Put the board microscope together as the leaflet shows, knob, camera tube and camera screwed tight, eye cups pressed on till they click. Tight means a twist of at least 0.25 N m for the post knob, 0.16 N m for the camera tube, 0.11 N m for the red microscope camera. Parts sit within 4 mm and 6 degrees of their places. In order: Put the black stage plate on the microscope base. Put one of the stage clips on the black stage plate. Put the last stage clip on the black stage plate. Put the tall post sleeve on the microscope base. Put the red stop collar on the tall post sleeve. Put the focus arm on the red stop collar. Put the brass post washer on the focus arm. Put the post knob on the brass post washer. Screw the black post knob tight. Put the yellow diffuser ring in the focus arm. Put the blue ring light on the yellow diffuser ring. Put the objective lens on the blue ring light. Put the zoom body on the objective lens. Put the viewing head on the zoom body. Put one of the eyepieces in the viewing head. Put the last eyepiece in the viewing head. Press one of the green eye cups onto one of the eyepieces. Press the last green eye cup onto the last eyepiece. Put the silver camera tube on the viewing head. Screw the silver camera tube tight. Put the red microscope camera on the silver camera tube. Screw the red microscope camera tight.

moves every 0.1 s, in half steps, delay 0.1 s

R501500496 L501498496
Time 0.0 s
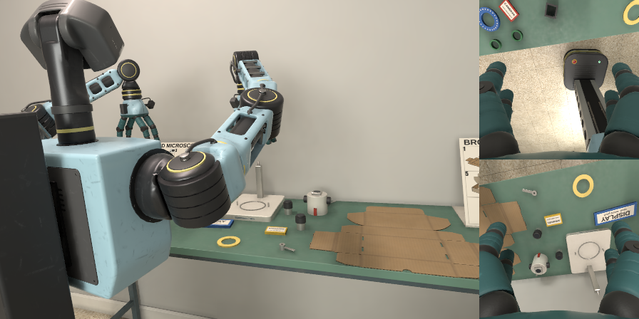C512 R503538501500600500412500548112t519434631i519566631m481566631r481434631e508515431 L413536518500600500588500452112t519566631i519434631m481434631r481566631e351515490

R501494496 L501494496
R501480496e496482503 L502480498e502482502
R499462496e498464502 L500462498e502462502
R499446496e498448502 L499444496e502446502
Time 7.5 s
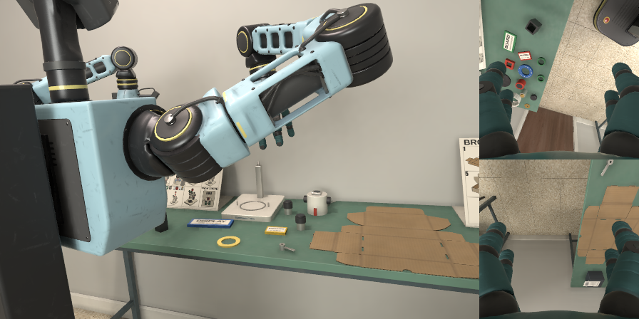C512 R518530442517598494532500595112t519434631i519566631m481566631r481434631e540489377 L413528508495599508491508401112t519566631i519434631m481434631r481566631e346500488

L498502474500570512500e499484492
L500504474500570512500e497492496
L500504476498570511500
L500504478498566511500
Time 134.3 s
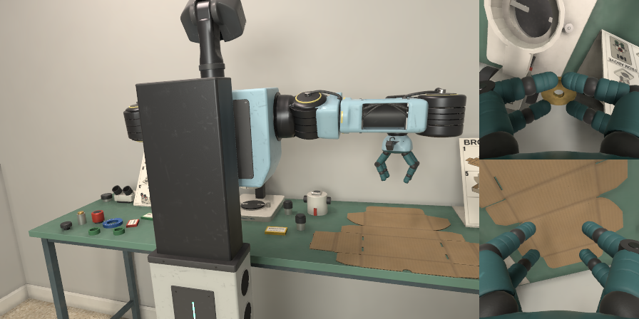C512 R616577509500600500421500561050t519467631i519533631m481533631r481468631e604522433 L494575590498600502400498498002t519510607i519491607m481483611r481515610e425513559

L580486537504514499500
L559490527504510499500
L533494517
hold
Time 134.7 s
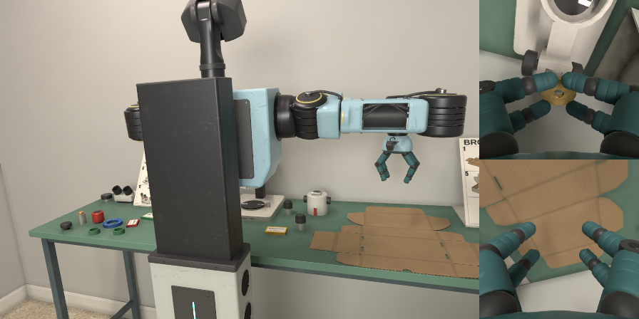C512 R616577509500600500421500561050t519467631i519533631m481533631r481468631e604522433 L510573596498600503400498507002t519509607i519491608m481483611r481515610e444515557

Lt500497498i500501501r500485487
Lt500499499i500498501m500514487r500488490
hold
hold
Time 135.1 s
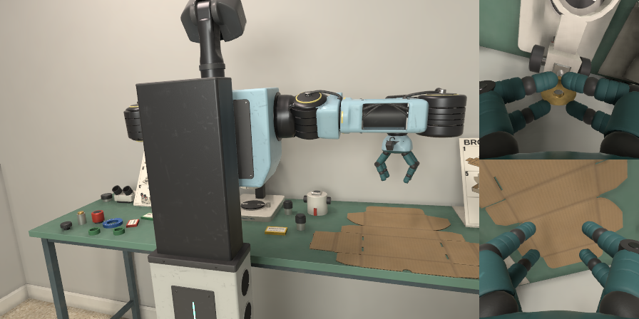C512 R616577509500600500421500561050t519467631i519533631m481533631r481468631e604522433 L512573598498600504400498508002t519509607i519491608m481483611r481515610e447515556

Lt500499500i500499501
L496498499m500515487r500487490
L493498498i500500501r500487489
hold
hold
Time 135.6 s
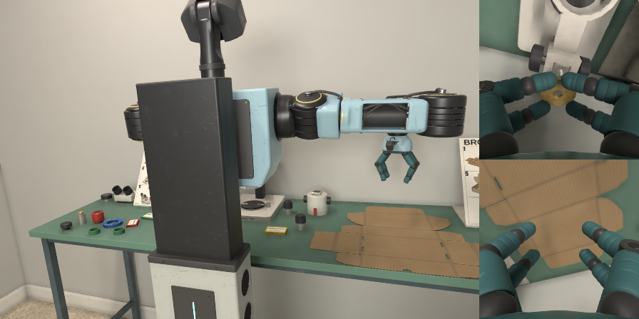C512 R616577509500600500421500561050t519467631i519533631m481533631r481468631e604522433 L512573598498600504400498508002t519509607i519491607m481483610r481515609e446515556

Lr500488490
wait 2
L495516497502500499500
L495532497504500499500
L495538497
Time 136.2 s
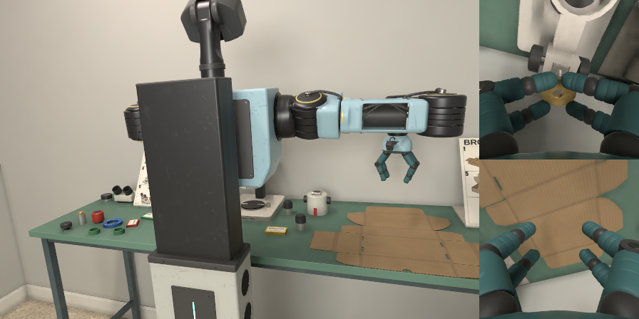C512 R616577509500600500421500561050t519467631i519533631m481533631r481468631e604522433 L512573598498600504400498508002t519509607i519491607m481483610r481515609e446515557

L495534497
L497528499
L497524499
L497516499
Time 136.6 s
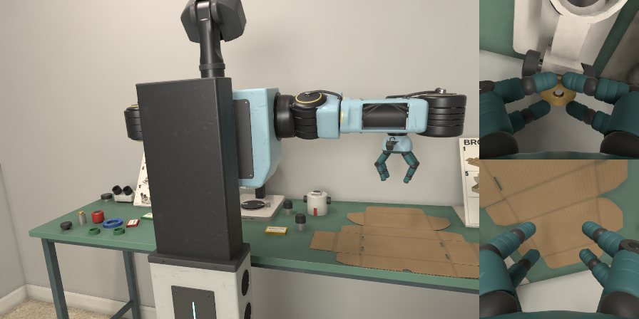C512 R616577509500600500421500561050t519467631i519533631m481533631r481468631e604522433 L511580598499600505400498508002t519509607i519491608m481483610r481515609e445518557

hold
Lt500499499
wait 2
Lt500499500m500508495r500493496
Lt500500501m500499500r500499500
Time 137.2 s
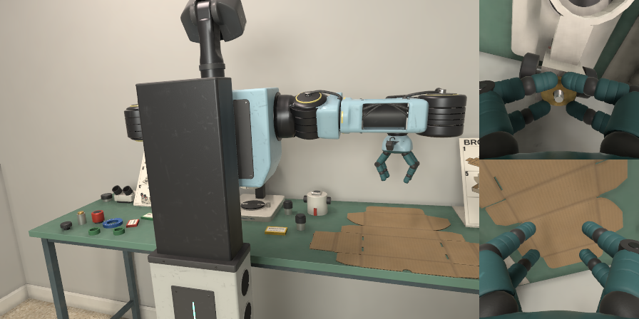C512 R616577509500600500421500561050t519467631i519533631m481533631r481468631e604522433 L511582598499600505400498508002t519510607i519491607m481483610r481515609e445519557

Lt500502500i500498500m500498500r500502500
Lt500505500i500495500m500495500r500505500
Lt500511500i500487500m500491500r500510499
Lt500510501i500487501m500494500r500506500
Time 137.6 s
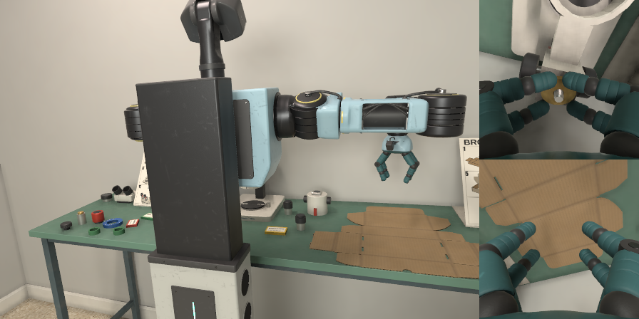C512 R616577509500600500421500561050t519467631i519533631m481533631r481468631e604522433 L511582598499600506400498508006t519511608i519489608m481481610r481517610e445519557

Li500491501m500499499r500503500
Lt500503501
Lr500499500
hold
